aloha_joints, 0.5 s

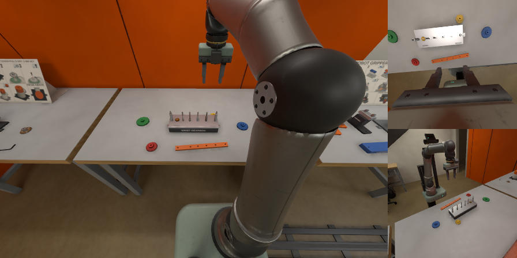R joints -11 10 -3 76 1 94 10, 497 68 360, 0 0 -100, -3 -100 0, 53. Torso joints 466. Camera 10 149 615, 66 -1 -75, -2 -100 0
[-0.197, 0.181, -0.060, 1.329, 0.011, 1.633, 0.172, 0.48, 0.466]

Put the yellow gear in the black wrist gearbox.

[-0.159, 0.325, -0.098, 1.403, 0.031, 1.411, 0.270, 0.48, 0.466]
